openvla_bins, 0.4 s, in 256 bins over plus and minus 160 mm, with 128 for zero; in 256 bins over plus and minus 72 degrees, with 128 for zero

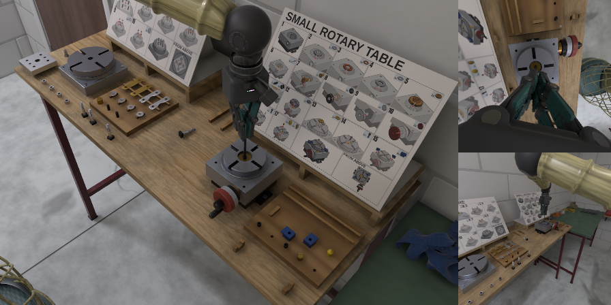R 31 -58 911, -1 69 72, -94 25 -25, 4. Base. Camera 1650, 0 -70 -71

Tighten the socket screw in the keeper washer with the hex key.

131 127 129 127 147 148 0 128 128 128
